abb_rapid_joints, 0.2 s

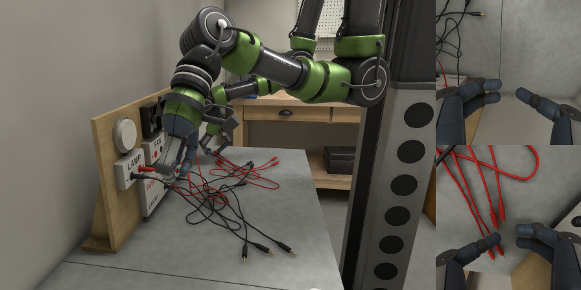R joints -13 5 72 -20 -107 -17, 446 -190 843, 17 -10 -98, 83 56 9, 20, tips 0 -19 129, 12 18 130, -12 18 130. L joints 34 -11 122 -27 -79 -121, 381 459 1044, 22 0 -97, 0 100 0, 20, tips 0 19 129, 12 -18 130, -12 -18 130. Torso joints 809. Base. Camera 225 874 1252, 18 -93 -33, -98 -18 -2
T_ROB_R: MoveAbsJ [-13.3,4.9,72.3,-20.1,-107.3,-17.4], vmax, fine, tool0;
T_ROB_R: g_MoveTo 20.1;
T_ROB_R: Set_thumb [0.0,-19.2,129.5];
T_ROB_R: Set_index [11.5,18.2,130.5];
T_ROB_R: Set_middle [-11.5,17.7,130.1];
T_ROB_L: MoveAbsJ [33.7,-10.7,121.6,-26.7,-78.6,-121.2], vmax, fine, tool0;
T_ROB_L: g_MoveTo 20.4;
T_ROB_L: Set_thumb [0.0,19.4,129.2];
T_ROB_L: Set_index [11.5,-18.0,130.5];
T_ROB_L: Set_middle [-11.5,-18.3,130.5];
Set_torso [809.0];
Set_base [0.0,0.0,0.0];

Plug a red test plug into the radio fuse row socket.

T_ROB_R: MoveAbsJ [-12.7,10.2,60.7,-22.1,-103.2,-13.8], vmax, fine, tool0;
T_ROB_R: g_MoveTo 19.9;
T_ROB_R: Set_thumb [0.0,-18.4,128.6];
T_ROB_R: Set_index [11.5,18.3,130.2];
T_ROB_R: Set_middle [-11.5,18.2,129.9];
T_ROB_L: MoveAbsJ [33.8,-10.8,121.7,-26.6,-78.6,-121.2], vmax, fine, tool0;
T_ROB_L: Set_index [11.5,-18.5,130.2];
T_ROB_L: Set_middle [-11.5,-18.9,130.3];
